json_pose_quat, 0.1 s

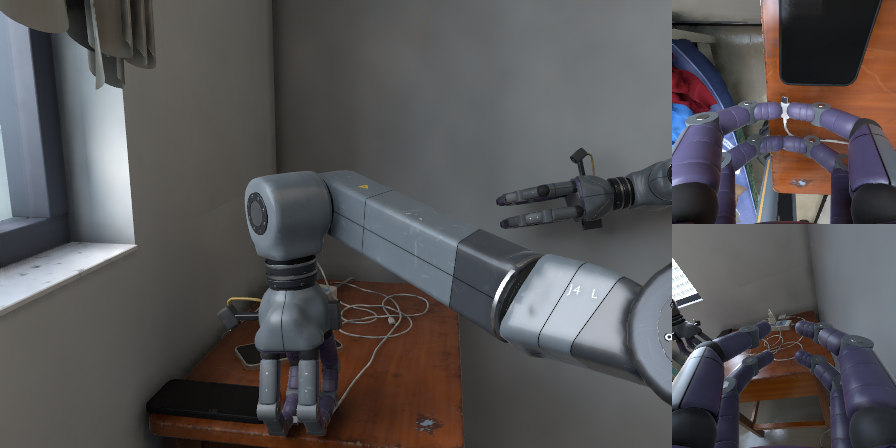R 564 -48 925, 62 76 -18, 72 -65 -27, 29, tips 22 -25 176, 22 24 176, -22 24 176, -22 -24 176. L 411 491 747, -8 -4 -100, 70 -71 -3, 4, tips 22 12 156, 22 -11 156, -22 -8 155, -22 8 155. Camera -128 812 1132, 81 -55 -21, -56 -83 0
{"right": {"position": [0.564, -0.048, 0.925], "rotation": [0.352, -0.732, -0.231, -0.535], "gripper": 0.029, "thumb": [0.022, -0.025, 0.176], "index": [0.022, 0.024, 0.176], "middle": [-0.022, 0.024, 0.176], "ring": [-0.022, -0.024, 0.176]}, "left": {"position": [0.411, 0.491, 0.747], "rotation": [0.003, 0.925, 0.378, -0.044], "gripper": 0.004, "thumb": [0.022, 0.012, 0.156], "index": [0.022, -0.011, 0.156], "middle": [-0.022, -0.008, 0.155], "ring": [-0.022, 0.008, 0.155]}}

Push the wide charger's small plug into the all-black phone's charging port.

{"right": {"gripper": 0.030}, "left": {"position": [0.407, 0.495, 0.746], "rotation": [0.010, 0.925, 0.378, -0.038], "gripper": 0.000, "thumb": [0.022, 0.010, 0.155], "index": [0.022, -0.004, 0.151], "middle": [-0.022, -0.004, 0.153], "ring": [-0.022, 0.004, 0.153]}}
